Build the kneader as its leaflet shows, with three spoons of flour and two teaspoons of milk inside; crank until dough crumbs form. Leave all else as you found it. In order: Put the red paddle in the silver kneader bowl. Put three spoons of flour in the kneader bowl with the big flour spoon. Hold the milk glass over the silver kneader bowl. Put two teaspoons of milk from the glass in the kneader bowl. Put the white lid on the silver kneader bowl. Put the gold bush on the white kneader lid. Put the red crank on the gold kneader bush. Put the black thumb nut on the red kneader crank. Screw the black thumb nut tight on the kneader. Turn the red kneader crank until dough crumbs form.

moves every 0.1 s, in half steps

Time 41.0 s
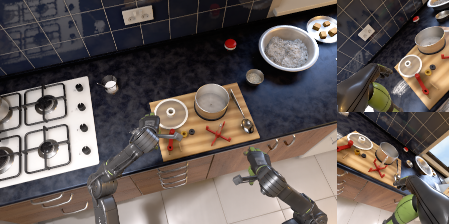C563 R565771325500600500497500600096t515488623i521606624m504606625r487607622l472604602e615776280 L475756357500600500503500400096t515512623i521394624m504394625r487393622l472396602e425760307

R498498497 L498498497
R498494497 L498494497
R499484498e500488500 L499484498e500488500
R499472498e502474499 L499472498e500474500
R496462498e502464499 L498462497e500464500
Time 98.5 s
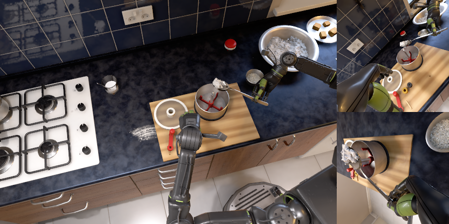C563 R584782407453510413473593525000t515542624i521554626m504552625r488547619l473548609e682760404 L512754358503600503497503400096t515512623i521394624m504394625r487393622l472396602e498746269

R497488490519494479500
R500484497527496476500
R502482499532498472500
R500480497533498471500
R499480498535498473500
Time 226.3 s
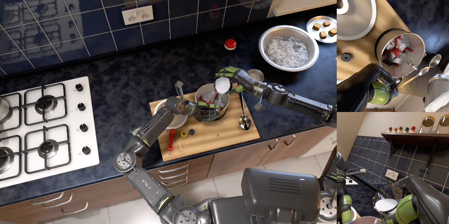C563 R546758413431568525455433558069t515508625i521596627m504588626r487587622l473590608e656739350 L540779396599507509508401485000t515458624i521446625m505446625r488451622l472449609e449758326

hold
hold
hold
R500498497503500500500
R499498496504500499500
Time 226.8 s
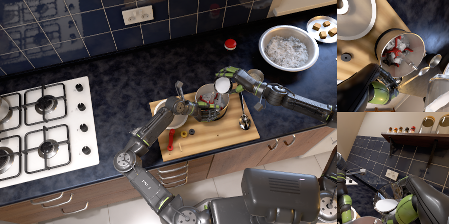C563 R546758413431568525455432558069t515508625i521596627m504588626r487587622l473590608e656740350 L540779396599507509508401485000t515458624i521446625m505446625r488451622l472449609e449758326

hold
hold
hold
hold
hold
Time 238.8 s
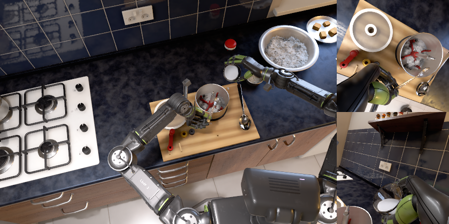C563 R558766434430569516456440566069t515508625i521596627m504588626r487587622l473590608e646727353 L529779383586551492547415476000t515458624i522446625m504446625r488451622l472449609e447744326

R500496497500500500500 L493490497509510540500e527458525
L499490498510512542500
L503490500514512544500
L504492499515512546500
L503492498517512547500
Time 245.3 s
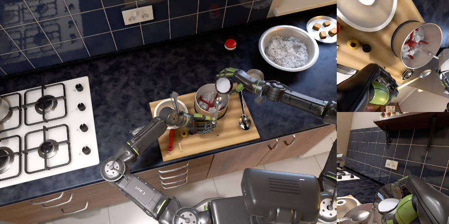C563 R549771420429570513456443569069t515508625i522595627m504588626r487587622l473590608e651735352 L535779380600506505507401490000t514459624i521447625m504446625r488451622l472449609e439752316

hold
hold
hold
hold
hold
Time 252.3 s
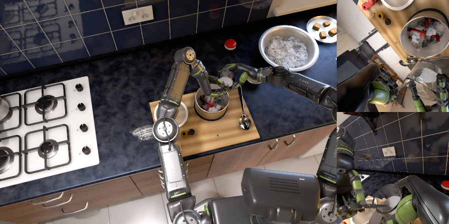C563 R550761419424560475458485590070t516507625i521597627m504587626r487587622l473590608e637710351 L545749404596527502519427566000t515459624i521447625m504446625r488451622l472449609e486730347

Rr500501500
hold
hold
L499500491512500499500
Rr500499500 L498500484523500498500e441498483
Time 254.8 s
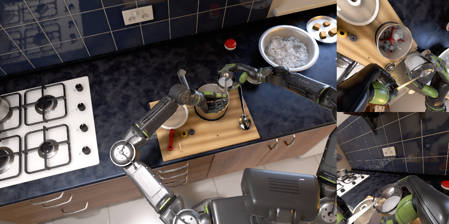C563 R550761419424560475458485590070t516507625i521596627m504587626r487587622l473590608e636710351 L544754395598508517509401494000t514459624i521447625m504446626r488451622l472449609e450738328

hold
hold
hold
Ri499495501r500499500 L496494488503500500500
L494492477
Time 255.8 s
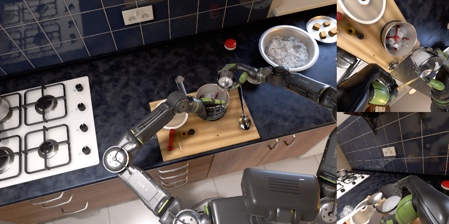C563 R550761419424560475458485590070t516507625i520596627m504587626r487587622l473590608e636710351 L542752385598508517509401492000t515459624i521447625m505446625r488451622l472449609e444736322

L493498456
R500498497502500499500t501528497i501495501r500499500 L493498459
R502498499504500499500 L493502463
R502498499507500500500e510514503 L495510472
R502500499510500500500e515518504 L497520482
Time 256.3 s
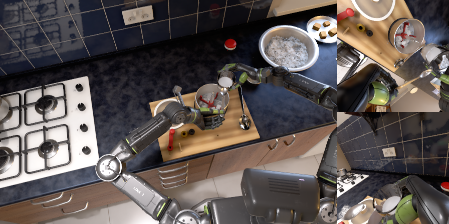C563 R550761419425562477458483589070t515507625i521597627m504587626r487587622l473590608e638711351 L539753375598508517509401492000t515459624i521447625m505446625r488451622l472449609e439737315

R500500500513502498500r500501500 L500528493
R501500502518502497500 L502530499
R502504499520500498500 L502532499
R502506499520498498500 L500534497500498500500
R502504499523500498500t502528497i500495501r500499500 L500536497
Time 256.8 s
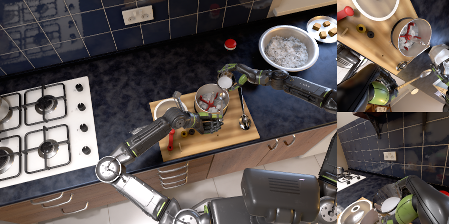C563 R550763420426567487458470586070t515507625i521597627m504587626r487588622l473590608e642716352 L539762375598508518509401492000t515459624i521447625m505446625r488451622l472449609e438741314

R500504497526500499500 L500536497
R502506496525500497500 L499534498
R502506499525500497500 L500532500
R500506497526500499500 L500532500
R500508497526500499500r500501500 L500532500t502486495
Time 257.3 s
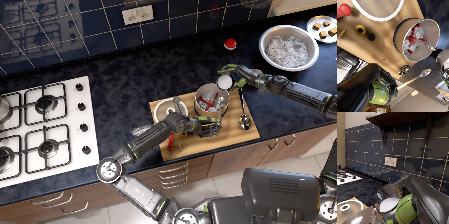C563 R550766421428570504457451576070t515507625i521597627m504587626r487587622l473590608e649726352 L539772375598508518509401493000t515459624i521447625m505446625r488451622l472449609e437745314

R502508496525500497500 L501526504501498502500
R502506496522500496500 L501520509
R499504496520500498500 L505512511500498500500e508502511
R499502496519500499500t502528497r500499500 L507506513e510500515
R502500496514500500500 L508504514500498500500e512500516
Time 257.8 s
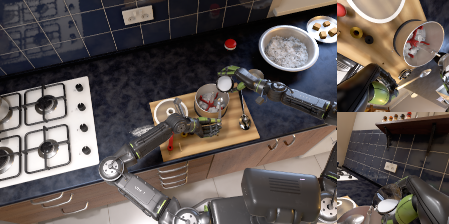C563 R550768421431570519455438564070t515507625i521597627m504587626r487587622l473590608e653738352 L540778378598508519509401492000t515459624i521447625m505446625r488451622l472449609e439747316

R502502496512500499500 L507502517e512502516
L507498517500498500500e512502516
R500498497504500499500r500501500 L506498518e510502515
L506498518500498500500e510500515
L508498519502498499500
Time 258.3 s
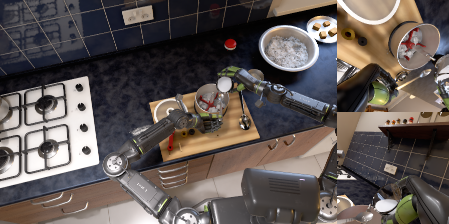C563 R550769421431569523455435560070t516507625i521597627m504587626r487587622l473590608e654742351 L542778384598508521509401493000t515459624i521447625m505446625r488451622l472449609e442747320

L508498519
Rr500499500 L507498517500498500500
L504498509
hold
hold
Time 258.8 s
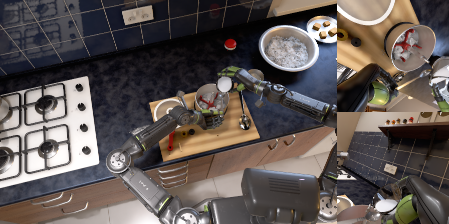C563 R550769421431569523455435561070t516507625i521596627m504587626r487587622l473590608e654742351 L543778388597507522509401493000t515459624i521447625m505446625r488451622l472449609e444747323

Rr500501500
hold
hold
hold
Rt501528497r500499500
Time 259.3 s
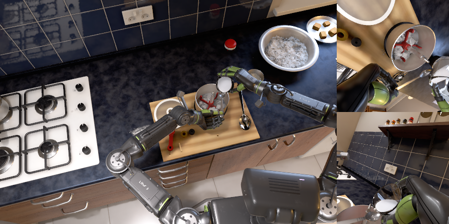C563 R550769421431569523455435561070t516507625i521596627m504587626r487588622l473590608e654742351 L543778388597507522509401493000t515459624i521447625m505446625r488451622l472449609e444747323

hold
hold
hold
Rr500501500
hold
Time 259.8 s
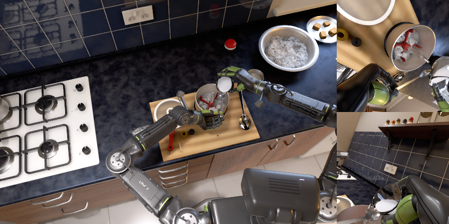C563 R550769421431569523455435561070t516507625i521596627m504587626r487587622l473590608e654742351 L543778388597507522509401493000t515459624i521447625m505446625r488451622l472449609e444747322

R500496497503500500500
R499494496507500500500
R501494494509500499500r500499500
R501492494509500499500
R499494496509500499500
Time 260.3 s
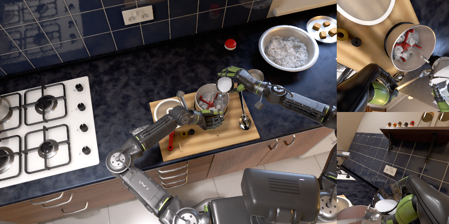C563 R550768421432568527454432557070t516507625i521596627m504587626r487587622l473590608e655744351 L543778388597507522509401493000t515459624i521447625m505446625r488451622l472449609e444747322

R499494496507500500500
R502494496506500501500r500501500
hold
R500496497
hold
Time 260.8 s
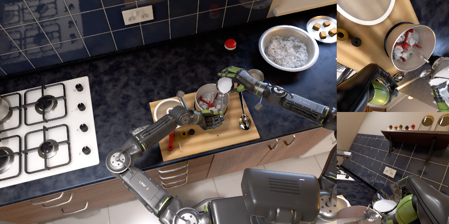C563 R550768421432567529454430554070t516507625i521596627m504587626r487588622l473590608e656746350 L543778388597507522509401493000t515459624i521447625m505446625r488451622l472449609e444747322

Rr500499500
hold
hold
hold
R500496497502500499500t500528497r500501500
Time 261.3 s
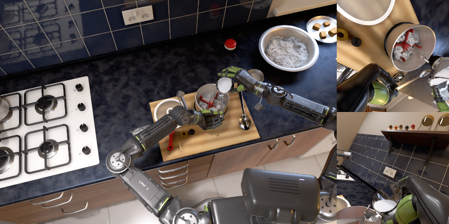C563 R550768421432567529454430554070t516507625i521596627m504587626r487587622l473590608e656746350 L543778388597507522509401493000t515459624i521447625m505446625r488451622l472449609e444747322

hold
hold
hold
Rt501528497m501487498r500499500
hold
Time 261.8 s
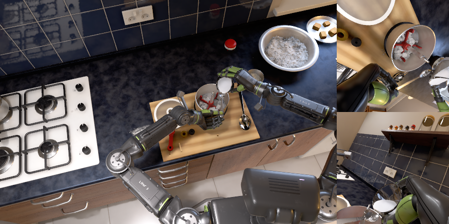C563 R550768421432567530454430554070t515507625i521596627m504587626r487587622l473590608e656746351 L543778388597507522509401493000t515459624i521447625m505446625r488451622l472449609e444747323

hold
R500496497503500500500
Rr500501500
hold
hold
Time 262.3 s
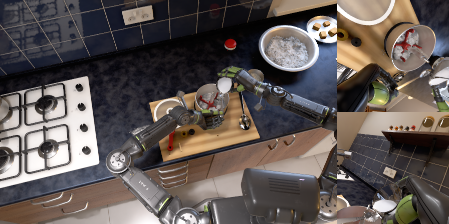C563 R550768421432567530454429553070t515507625i521596627m504587626r487587622l473590608e656747350 L543778388597507522509401493000t515459624i521447625m505446625r488451622l472449609e444747322

hold
Rr500499500
hold
hold
R500498497497500500500
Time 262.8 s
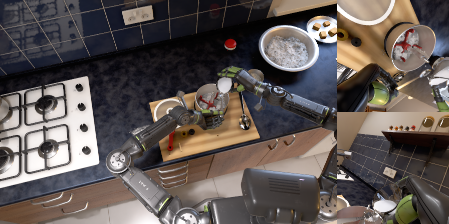C563 R550768421432567530454429553070t515507625i521596627m504587626r487587622l473590608e656747350 L543778388597507522509401493000t515459624i521447625m505446625r488451622l472449609e444747322

R502498499493500500500t502528497r500501500
R500500500488500501500
R500502500488500501500
R500498500493500500500
Rt501528497r500499500
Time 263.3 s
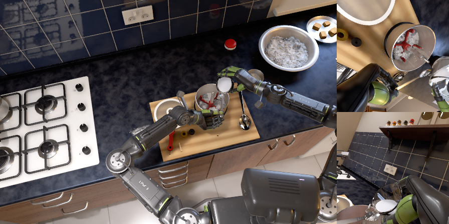C563 R550769421432569524454434559070t516507625i521596627m505587626r487588622l473590608e655742351 L543778388597507522509401493000t515459624i521447625m505446625r488451622l472449609e444747322

hold
hold
hold
Rr500501500
hold
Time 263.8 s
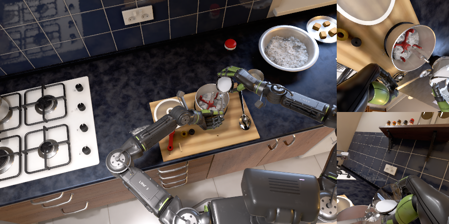C563 R550768421432569524454434559070t516507625i521596627m505587626r487587622l473590608e655742351 L543778388597507522509401493000t515459624i521447625m505446625r488451622l472449609e444747322

hold
hold
Rr500499500
hold
hold
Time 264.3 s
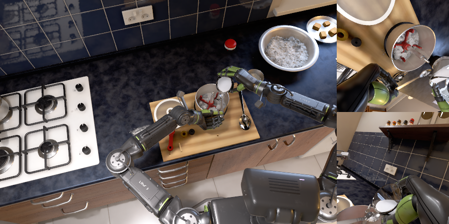C563 R550768421432569524454434559070t516507625i521596627m505587626r487587622l473590608e655742351 L543778388597507522509401493000t515459624i521447625m505446625r488451622l472449609e444747322

L494500492500502500500
Rr500501500 L485500486500506500500
L482500486501506502500
L483500487503506500500
L485502486500508500500
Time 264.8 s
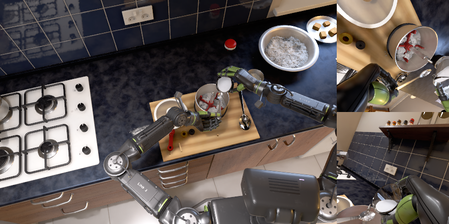C563 R550768421432569524454434559070t516507625i521596627m505587626r487588622l473590608e655742351 L540779385598508518509401492000t515459624i521447625m505446625r488451622l472449609e441749320

Rr500499500 L485502486500508500500
L486500488500506503500
L486500488500506507500
L487496492501506519500
Rr500501500 L488494494502506530500
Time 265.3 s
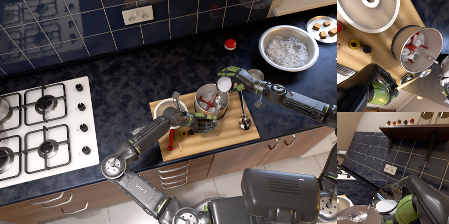C563 R550768421432569524454434559070t516507625i521596627m505587626r487587622l473590608e655742351 L535780382598515511516402491000t515459624i521447625m505446625r488451622l472449609e440748318

L492490496502506538500
L495490496503504542500e525446529
L493488497504504544500e526444526
Rr500499500 L494490495503506542500e533448528
L497490495503506545500e537454530
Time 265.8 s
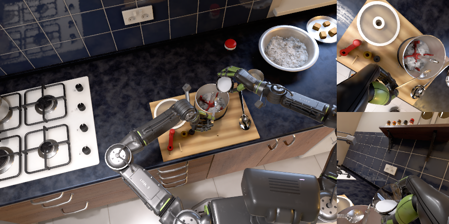C563 R550769421432569524454434559070t516507625i521596627m505587626r487587622l473590608e655742351 L533779382586550508551415486000t515459624i521447625m505446625r488451622l472449609e446734324

L499488498504506546500e547450535
L502490499505506548500
Rr500501500 L504490499505506548500
L508490497506506550500
L508490497506506550500
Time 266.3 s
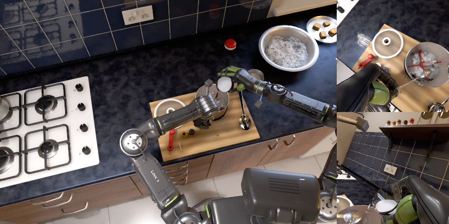C563 R550768421432569524454434559070t516507625i521596627m505587626r487587622l473590608e655742351 L532778382555583507582447478000t515459624i521447625m505446625r488451622l472449609e461720333

L509492499508508549500
Rr500499500 L510494497508508549500
L509494496507508551500e587462522
L508494497507506547500
L505496497504504529500
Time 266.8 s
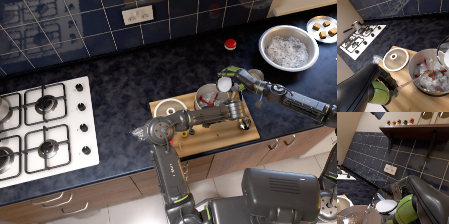C563 R550768421432569524454434559070t516507625i521596627m505587626r487587622l473590608e655742351 L533777382513598512595491470000t515459624i521447625m505446625r488451622l472449609e483710339

Rr500501500
hold
L495498496499500496500
L495498496498496477500
Rr500499500 L495500496496490456500
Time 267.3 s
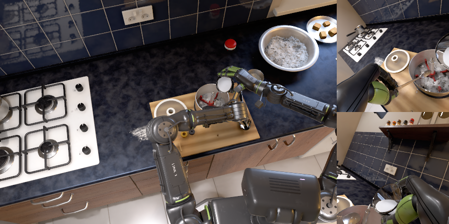C563 R550768421432569524454434559070t516507625i521596627m505587626r487588622l473590608e655742351 L533777382515598511595489470000t515459624i521447625m505446625r488451622l472449609e482711339

L490500497494488447500
L489502495495488445500
L491502494495490445500
Rr500501500 L494504495496490446500e425544468
L497504495496490446500e434546466
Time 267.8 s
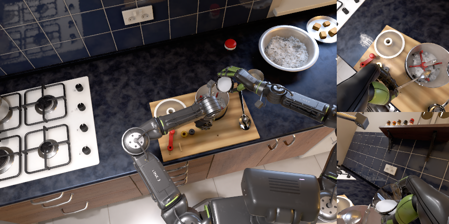C563 R550768421432569524454434559070t516507625i521596627m505587626r487587622l473590608e655742351 L533778381560579510579442482000t515459624i521447625m505446625r488451622l472449609e459722332

L499504496496490446500
L504506495497490448500
Rr500499500 L508506494499490447500
L513508493500490446500
L516508491500488446500
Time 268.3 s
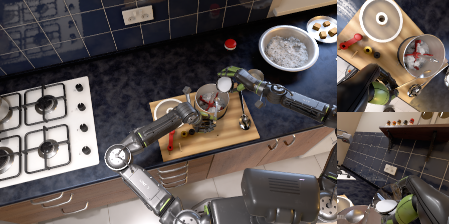C563 R550768421432569524454434559070t516507625i521596627m505587626r487587622l473590608e655742351 L536779381590540515542410491000t515459624i521447625m505446625r488451622l472449609e444737322

L519508492502488447500
Rr500501500 L517506493501490450500e474548467
L511502495502494469500e486528480
L505500497502498489500
hold
